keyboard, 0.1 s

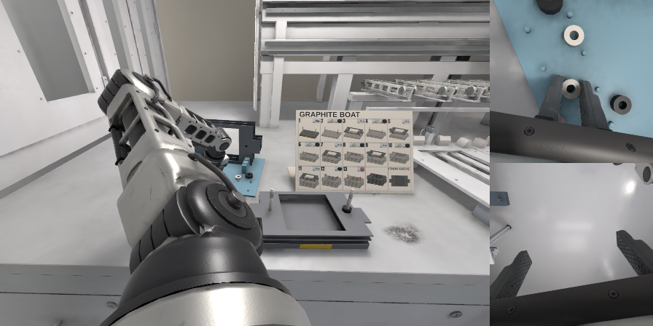R 244 236 -603, 0 100 0, -23 0 97, 110. L -144 409 642, -31 90 31, 71 0 71, 22. Base. Head 77 28. Camera 1259, 0 47 88, 100 0 0

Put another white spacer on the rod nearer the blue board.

L> r5 x22
